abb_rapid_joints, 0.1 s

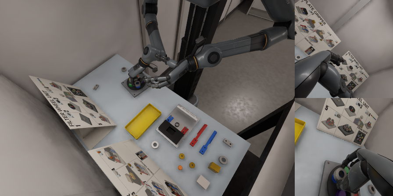R joints 10 9 -60 83 -25 -80 92, 456 -4 953, 1 -1 -100, 90 -43 1, 19, tips 16 22 124, 25 69 124, 6 45 64, -14 43 56. L joints -28 49 -18 130 -2 -9 135, 471 181 1231, 44 -89 -9, -84 -45 29, 96, tips 17 13 122, 29 -106 123, 6 -107 125, -18 -107 121. Torso joints 933. Camera 718 485 1643, -29 -44 -85, -77 64 -6
T_ROB_R: MoveAbsJ [9.8,8.8,-59.8,83.5,-25.4,-79.8,92.1], vmax, fine, tool0;
T_ROB_R: g_MoveTo 18.8;
T_ROB_R: Set_thumb [16.2,21.7,123.5];
T_ROB_R: Set_index [25.5,68.7,124.4];
T_ROB_R: Set_middle [5.6,45.3,63.6];
T_ROB_R: Set_ring [-13.5,42.5,56.5];
T_ROB_L: MoveAbsJ [-27.7,48.9,-18.1,130.4,-1.5,-9.1,134.8], vmax, fine, tool0;
T_ROB_L: g_MoveTo 96.0;
T_ROB_L: Set_thumb [16.8,12.6,122.0];
T_ROB_L: Set_index [29.1,-106.0,123.5];
T_ROB_L: Set_middle [5.6,-106.9,124.6];
T_ROB_L: Set_ring [-18.0,-107.0,121.0];
Set_torso [933.2];

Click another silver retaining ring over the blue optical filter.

T_ROB_R: MoveAbsJ [9.6,8.9,-60.0,82.6,-25.7,-78.9,92.7], vmax, fine, tool0;
T_ROB_R: g_MoveTo 3.7;
T_ROB_R: Set_thumb [19.0,38.2,119.3];
T_ROB_R: Set_index [24.5,52.8,119.5];
T_ROB_R: Set_ring [-13.4,42.6,56.4];
